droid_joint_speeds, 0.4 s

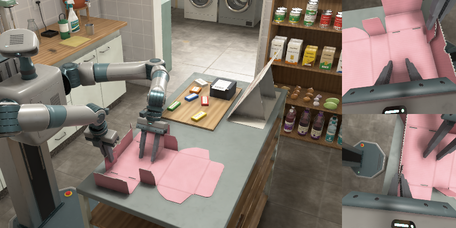R joints 127 31 -122 123 -64 52 -15, 483 -78 52, -1 24 -97, 100 2 0, 8. L joints 91 33 -87 101 -79 69 -22, 604 28 19, 0 -44 -90, -100 -1 0, 46. Torso joints 586. Base. Camera 1212 -1043 992, -35 77 -52, 91 41 -1

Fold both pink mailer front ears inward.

[0.01, 0.00, 0.00, 0.01, -0.01, 0.00, 0.01, 1.00, 0.29, 0.07, 0.14, 0.16, 0.20, 0.24, 0.23, 0.64, 0.001, 0.000, 0.000, 0.000]
